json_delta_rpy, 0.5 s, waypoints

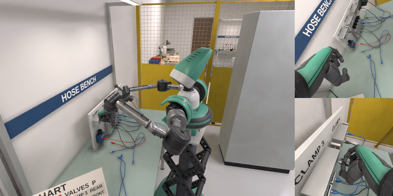R 649 -46 225, 45 15 -88, 25 -97 -4, 1, tips 18 35 106, 20 56 108, 7 45 62, -10 43 55, -22 42 50. L 291 478 387, 0 0 -100, -91 42 0, 10, tips 17 -29 106, 18 -65 108, 6 -44 74, -10 -40 66, -21 -39 59. Base. Camera -275 1049 886, 46 -79 -40, -87 -50 -1

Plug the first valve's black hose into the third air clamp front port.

{"right": {"position": {"x": 4.0, "y": -0.8, "z": 7.3}, "rotation": {"roll": 0.0, "pitch": -0.1, "yaw": 0.1}, "grip": 0.00, "thumb": {"thumb_x": 2.7, "thumb_y": 17.5, "thumb_z": -10.5}, "index": {"index_x": 2.8, "index_y": -16.0, "index_z": -11.1}, "middle": {"middle_x": 0.0, "middle_y": 0.0, "middle_z": 0.4}, "ring": {"ring_x": 0.6, "ring_y": -1.3, "ring_z": 1.1}, "little": {"little_x": 1.1, "little_y": -0.9, "little_z": 0.7}}, "left": {"position": {"x": 0.2, "y": 0.0, "z": -0.3}, "rotation": {"roll": 0.1, "pitch": -0.2, "yaw": -0.6}, "thumb": {"thumb_x": 0.3, "thumb_y": 0.8, "thumb_z": 0.0}, "index": {"index_x": -0.2, "index_y": -0.2, "index_z": -0.2}, "middle": {"middle_x": -0.1, "middle_y": -0.2, "middle_z": 0.2}, "ring": {"ring_x": 0.0, "ring_y": 0.0, "ring_z": -0.2}, "little": {"little_x": 0.2, "little_y": 0.0, "little_z": -0.3}}, "base": {"forward": 0.1, "left": -0.1, "turn_left": 0.0}}
